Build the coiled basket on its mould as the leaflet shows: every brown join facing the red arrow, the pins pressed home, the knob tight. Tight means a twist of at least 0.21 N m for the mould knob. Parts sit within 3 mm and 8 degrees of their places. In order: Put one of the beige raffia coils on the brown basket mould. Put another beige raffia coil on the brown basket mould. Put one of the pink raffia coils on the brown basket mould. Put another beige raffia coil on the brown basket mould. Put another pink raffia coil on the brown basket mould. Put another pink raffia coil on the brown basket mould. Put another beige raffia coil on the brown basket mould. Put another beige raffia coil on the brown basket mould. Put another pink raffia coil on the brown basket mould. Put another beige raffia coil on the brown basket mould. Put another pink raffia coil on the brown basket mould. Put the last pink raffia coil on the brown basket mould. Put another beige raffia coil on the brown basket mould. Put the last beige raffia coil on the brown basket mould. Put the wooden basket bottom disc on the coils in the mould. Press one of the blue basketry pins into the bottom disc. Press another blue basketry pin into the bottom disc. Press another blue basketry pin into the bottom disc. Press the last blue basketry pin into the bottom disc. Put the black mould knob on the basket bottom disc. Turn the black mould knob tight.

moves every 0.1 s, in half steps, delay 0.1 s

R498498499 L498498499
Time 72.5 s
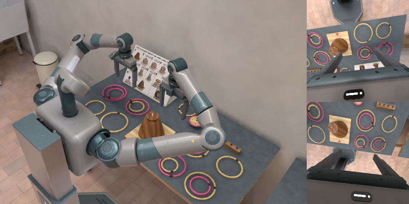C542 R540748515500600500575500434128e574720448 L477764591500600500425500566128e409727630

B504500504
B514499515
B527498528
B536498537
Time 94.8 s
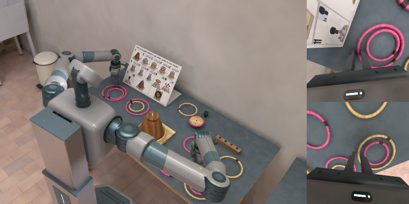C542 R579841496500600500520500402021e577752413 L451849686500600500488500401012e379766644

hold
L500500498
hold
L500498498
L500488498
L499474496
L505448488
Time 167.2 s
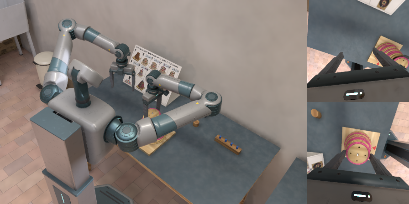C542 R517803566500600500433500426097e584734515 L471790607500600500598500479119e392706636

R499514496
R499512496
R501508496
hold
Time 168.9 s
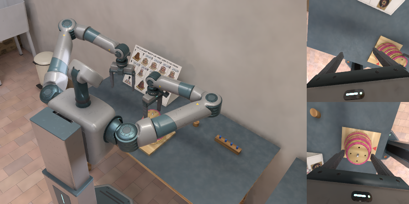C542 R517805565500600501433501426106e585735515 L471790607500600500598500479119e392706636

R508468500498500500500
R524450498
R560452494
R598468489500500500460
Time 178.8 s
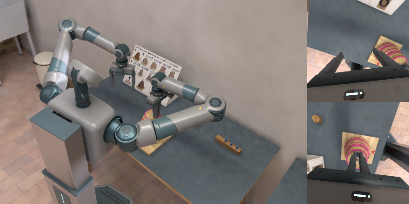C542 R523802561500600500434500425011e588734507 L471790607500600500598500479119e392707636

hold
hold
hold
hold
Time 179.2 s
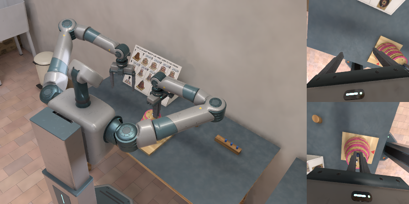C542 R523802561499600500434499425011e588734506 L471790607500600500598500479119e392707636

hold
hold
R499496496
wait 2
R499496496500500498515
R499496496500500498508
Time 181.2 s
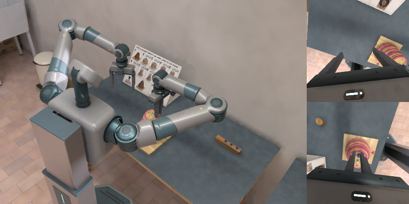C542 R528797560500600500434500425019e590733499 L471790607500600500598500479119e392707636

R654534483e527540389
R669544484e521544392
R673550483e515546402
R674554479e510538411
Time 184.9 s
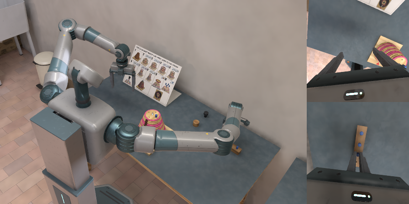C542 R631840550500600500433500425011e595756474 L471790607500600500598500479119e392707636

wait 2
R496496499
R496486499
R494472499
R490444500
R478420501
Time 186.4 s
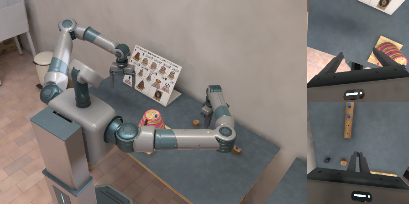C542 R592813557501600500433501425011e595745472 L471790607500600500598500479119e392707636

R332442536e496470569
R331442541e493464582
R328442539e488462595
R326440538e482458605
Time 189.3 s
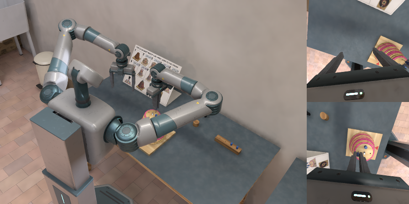C542 R522796571500600500434500425011e584731514 L471790607500600500598500479119e392707636

R500510498
R500510498
R500510498
R500512498
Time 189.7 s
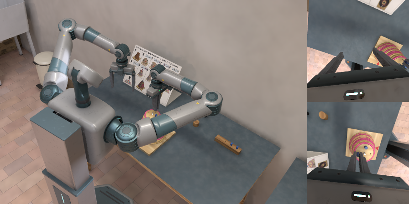C542 R522798571500600500434500425011e585732514 L471790607500600500598500479119e392707636

R500512498
R499514496
R499518496
R500498498
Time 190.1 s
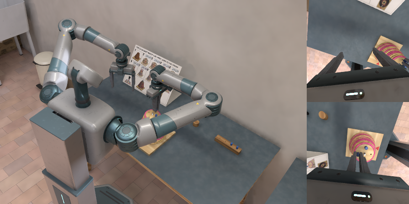C542 R522799571500600500434500425011e585733514 L470790607500600500598500479119e392707636

hold
R500490498
hold
hold
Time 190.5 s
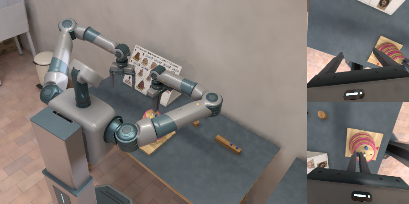C542 R522799571499600500434499425011e585733514 L471790607500600500598500479119e392707636

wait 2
R497498497
R496500499
R495502497
hold
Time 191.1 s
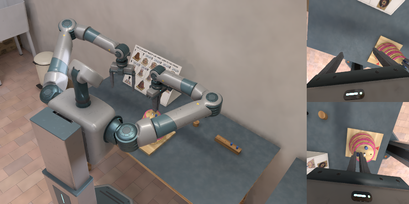C542 R522799571500600500433500425011e585733514 L471790607500600500598500479119e392707636

R497504497
R499502494
hold
R501500496
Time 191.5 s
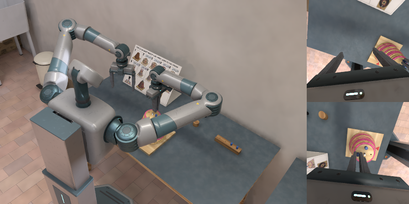C542 R522799571500600500434500425011e585733514 L471790607500600500598500479119e392707636

R501500498
hold
R500502500
R498502500
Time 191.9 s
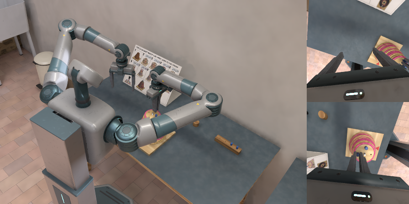C542 R522799571500600500434500425011e585733514 L471790607500600500598500479119e392707636

hold
R496500499
hold
R497500497
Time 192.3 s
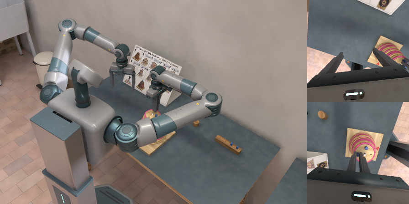C542 R522800571500600500433500425011e585734515 L471790607500600500598500479119e392707636

hold
hold
hold
R499504496
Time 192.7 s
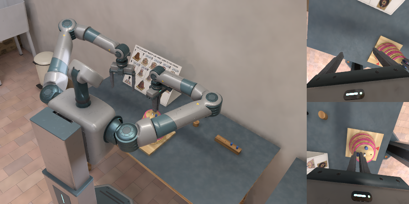C542 R522800571500600500434500425011e585733515 L471790607500600500598500479119e392707636

R500506498
R500510498
R500512498
R500514498
R501516498
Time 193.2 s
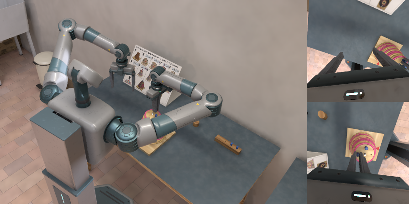C542 R522800571500600500434500425011e585734515 L471790607500600500598500479119e392707636

R500518498
R500516498
hold
R500498498
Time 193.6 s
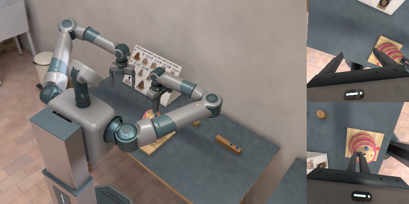C542 R522802571500600500434500425011e585735515 L471790607500600500598500479119e392707636

hold
hold
hold
hold
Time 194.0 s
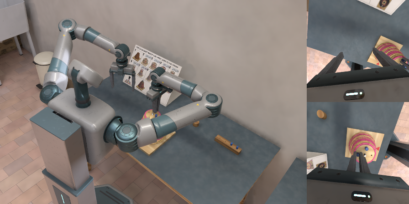C542 R522802571500600500434500425011e585735515 L471790607500600500598500479119e392707636

hold
hold
R500496498
hold
hold
hold
R500494498
hold
hold
R500498498
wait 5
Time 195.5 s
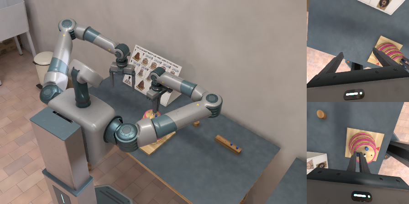C542 R522802571500600500434500425011e585735514 L471790607500600500598500479119e392707636

hold
hold
R500498498500500500514
R500498498500500500508
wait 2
R498496499
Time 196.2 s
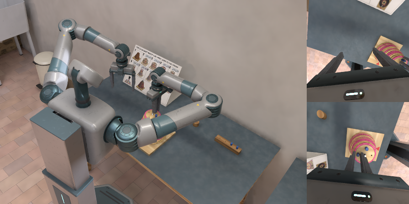C542 R522802571499600500433500425019e585735514 L471790607500600500598500479119e392707636

R498488499
R503478497
R519468493
R542466488
R580480481
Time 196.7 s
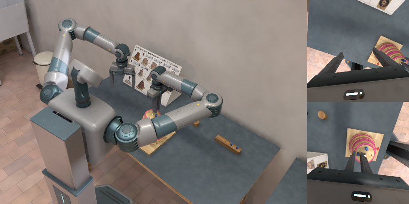C542 R524798571500600500434500425019e586733512 L471790607500600500598500479119e392707636

R615502472500500500506
R642524468e537530388
R658540462
R663550459
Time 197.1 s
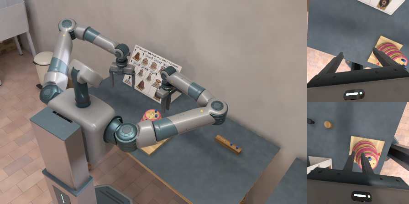C542 R539798568499600500434499425025e590736500 L471790607500600500598500479119e392707636

R664554454
R664554454
R666552456
R667552458e504524423
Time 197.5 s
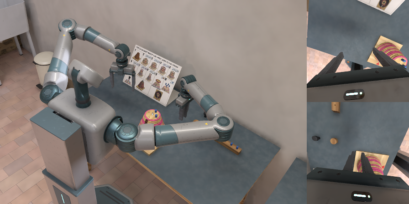C542 R569808560498600500434499425025e595744478 L471790607500600500598500479119e392707636

R664552456
R664550456
R664548456
R669546457
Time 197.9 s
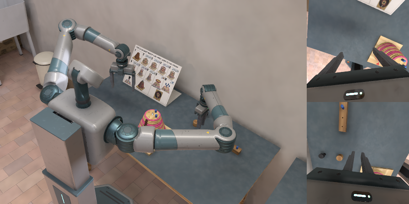C542 R592815555498600500434499425025e595747469 L471790607500600500598500479119e392707636

R667546460
R659550462
R647554463
R624552468e500518525
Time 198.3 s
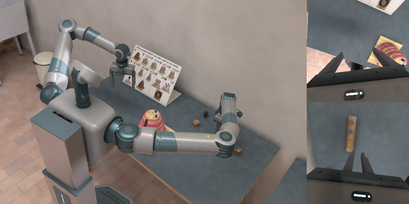C542 R619823548498600500434498425025e595751467 L471790607500600500598500479119e392707636

R597544475e501512529
R562530485e500508525
R533518492
hold
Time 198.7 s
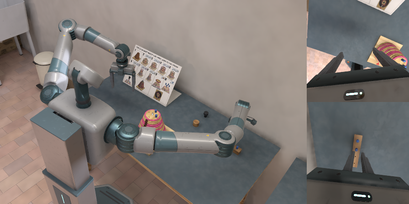C542 R638832543498600500434499425025e595753470 L471790607500600500598500479119e392707636

hold
hold
hold
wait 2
R494496501
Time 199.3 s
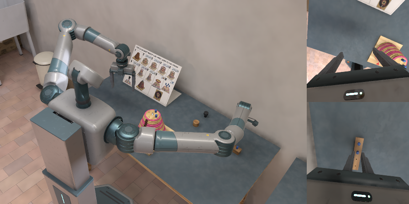C542 R639833543499600500434500425025e595754470 L471790607500600500598500479119e392707636

hold
hold
R496496501
hold
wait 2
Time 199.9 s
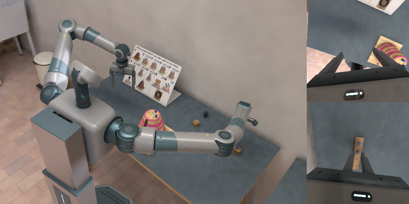C542 R638833543499600500434500425025e595754471 L471790607500600500598500479119e392707636

R496506499
R496516499
R496530499
R498536499
R498534500
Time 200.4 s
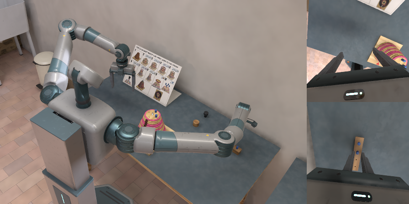C542 R638837543499600500434499425025e595755471 L471790607500600500598500479119e392707636

R498526500
hold
R498504500501500498475
hold
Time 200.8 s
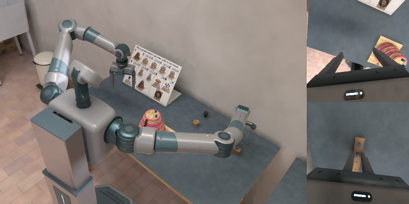C542 R638840543499600500434499425025e595757472 L471790607500600500598500479119e392707636

hold
R498498499500500500500
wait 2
R498496500
R498486500
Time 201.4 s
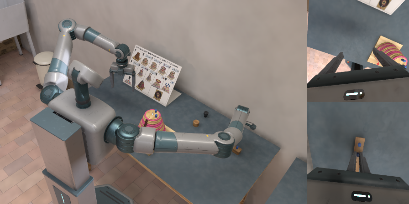C542 R638840543500600500434500425011e595757471 L471790607500600500598500479119e392707636

R496472501
R492444500
R478420501
R440410508
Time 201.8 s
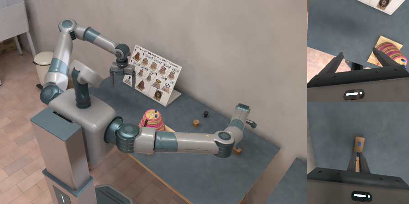C542 R638834544500600501434500425011e595754470 L471790607500600500598500479119e392707636

R399412518
R365418522
R348420520
R337422516e499472486
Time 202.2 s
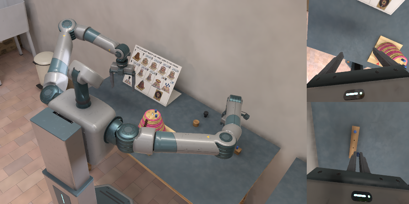C542 R623822546501600501434501425011e595751466 L471790607500600500598500479119e392707636

R329424516e500472498
R327426517e499468515
R328430519
R328436521
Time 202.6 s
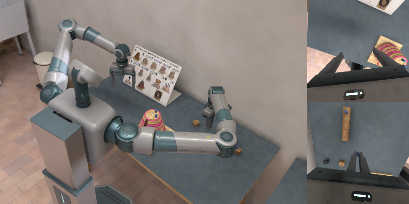C542 R593809550501600501434501425011e594745464 L471790607499600500598500479119e392707636

R329438523
R326442521
R326444521e496462585
R324446522e492456596
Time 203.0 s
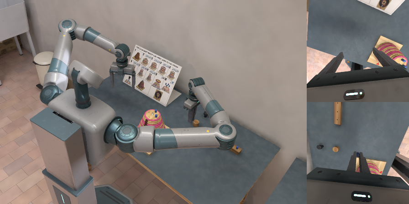C542 R566799553501600501434501425011e594740474 L471790607500600500598500479119e392707636

R324450522e485452610
R322456520e480454620
R324462520e470452631
R328474519e461454637
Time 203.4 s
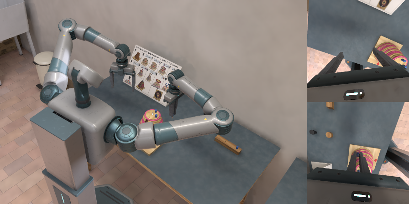C542 R539792557501600501434501425011e591732492 L471790607500600500598500479119e392707636

R336486519
R364506514
R398520510
R437528505
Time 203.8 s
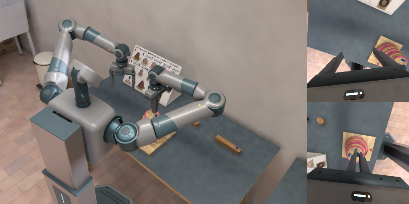C542 R516792560501600500434501425011e585727511 L471790607500600500598500479119e392707636

R467524502
R485516499
hold
hold
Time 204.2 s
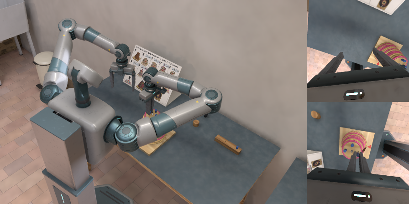C542 R512795560500600500434500425011e584729515 L471790607500600500598500479119e392707636

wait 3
R500498498
R501500498
hold
hold
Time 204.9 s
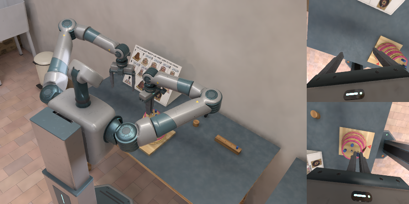C542 R512795560500600500434500425011e584729515 L471790607500600500598500479119e392707636

hold
hold
R498502499
R496504499
R494506499
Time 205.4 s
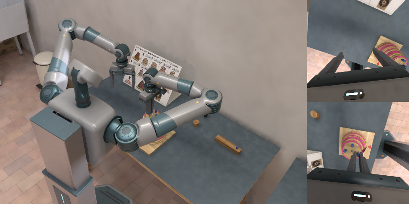C542 R513796560500600500434500425011e584729515 L471790607500600500598500479119e392707636

R496508499
R496510499
R498510499
R498510499
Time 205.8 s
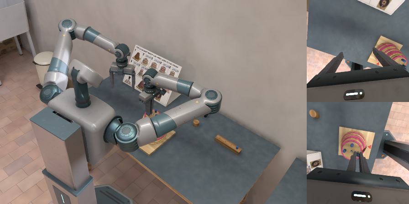C542 R512797560500600500434500425011e584730516 L471790607500600500598500479119e392707636

R498510499
R500512498
R499512496
R499514496
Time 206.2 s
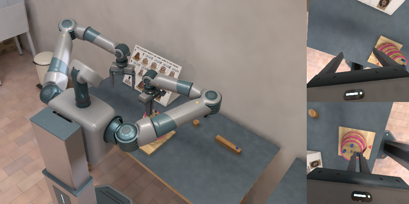C542 R512799560500600500434500425011e584731516 L471790607500600500598500479119e392707636

R500516498
R500516498
R500518498
R501518498
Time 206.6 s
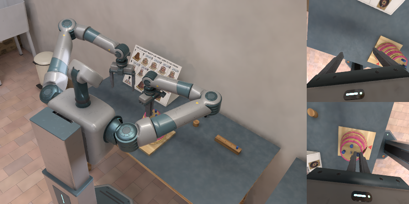C542 R512801560500600501434500425011e584732516 L471790607500600500598500479119e392707636

R501518498
hold
R500498498
hold
